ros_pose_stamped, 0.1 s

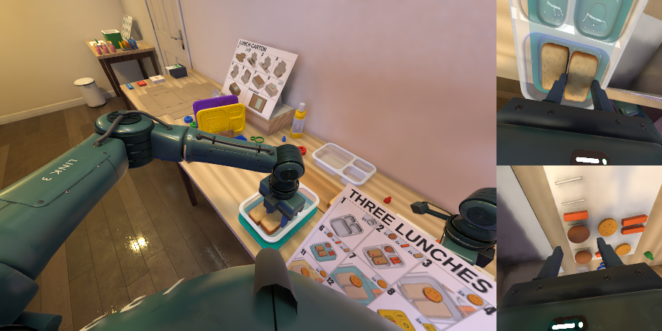R 304 -438 83, -15 -15 -98, 73 -69 -1, 64. L 391 -45 104, 0 0 -100, -70 -71 0, 46. Base. Head 6 45. Camera 111 8 576, 71 7 -70, 10 -100 0
right_pose: {position: {x: 0.3042, y: -0.4378, z: 0.0833}, orientation: {x: 0.914, y: 0.393, z: -0.099, w: 0.039}}
right_gripper: {position: 0.0645}
left_pose: {position: {x: 0.3914, y: -0.0452, z: 0.1039}, orientation: {x: 0.925, y: -0.380, z: 0.000, w: 0.000}}
left_gripper: {position: 0.0455}
base: {forward: 0.0000, left: 0.0000, turn_left: 0.000}
head: {pan: 0.099, tilt: 0.779}

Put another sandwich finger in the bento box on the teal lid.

left_pose: {position: {x: 0.3916, y: -0.0453, z: 0.0963}, orientation: {x: 0.924, y: -0.382, z: 0.001, w: 0.000}}
left_gripper: {position: 0.0407}
base: {forward: 0.0000, left: 0.0002, turn_left: 0.000}
